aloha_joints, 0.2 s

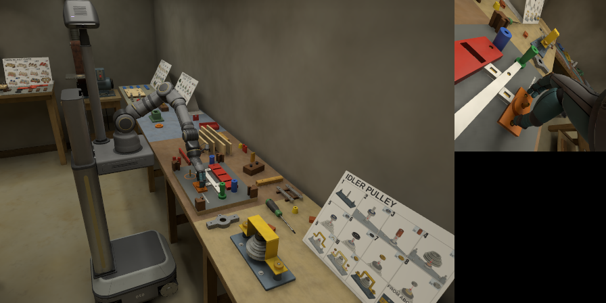R joints 2 56 -65 105 54 24 6, 312 -425 54, -2 -1 -100, -5 -100 1, 51, tips 12 7 105, 17 71 105, 3 71 105. Torso joints 582. Base. Camera -92 -1558 765, 39 82 -42, 91 -42 2
[0.028, 0.976, -1.131, 1.838, 0.944, 0.410, 0.097, 0.64, 0.012, 0.007, 0.105, 0.017, 0.071, 0.105, 0.003, 0.071, 0.105, 0.582, 0.000, 0.000, 0.000]

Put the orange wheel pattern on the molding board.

[-0.008, 0.947, -1.204, 1.829, 0.897, 0.477, 0.118, 0.64, 0.012, 0.007, 0.105, 0.018, 0.071, 0.105, 0.003, 0.071, 0.105, 0.582, 0.000, 0.000, 0.000]
